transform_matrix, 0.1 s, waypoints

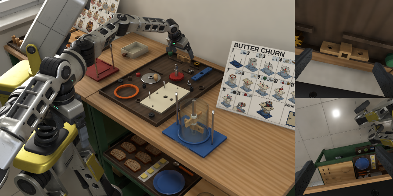R 250 -198 332, 0 0 -100, -91 41 0, 110. L 282 812 56, 18 38 -91, -91 41 0, 110. Base. Camera 756 -806 970, -33 75 -58, 93 35 -7
right matrix: -0.408 -0.913 -0.002 0.250 -0.913 0.408 -0.003 -0.198 0.003 0.000 -1.000 0.332; gripper: 0.110
left matrix: -0.375 -0.910 0.178 0.282 -0.826 0.415 0.381 0.812 -0.421 -0.004 -0.907 0.056; gripper: 0.110
base: 0.000 0.000 0.000

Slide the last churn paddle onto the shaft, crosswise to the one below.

right matrix: -0.408 -0.913 -0.002 0.249 -0.913 0.408 -0.003 -0.198 0.003 0.000 -1.000 0.331
left matrix: -0.375 -0.910 0.177 0.282 -0.826 0.415 0.381 0.812 -0.421 -0.003 -0.907 0.053
